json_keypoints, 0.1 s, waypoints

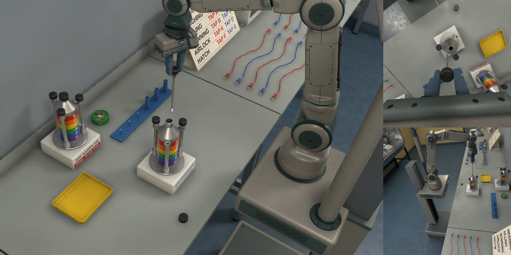R 474 114 448, 0 0 -100, 40 91 0, 25. Base. Camera -51 996 1249, 32 -63 -71, -85 -52 8
{"arm": {"points": [474.1, 113.9, 568.0, 464.8, 93.5, 448.0, 482.8, 134.3, 447.9]}, "base": [0.0, 0.0, 0.000]}

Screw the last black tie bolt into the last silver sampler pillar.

{"arm": {"points": [453.5, 145.6, 568.5, 450.8, 135.7, 448.5, 455.9, 155.1, 448.5]}}
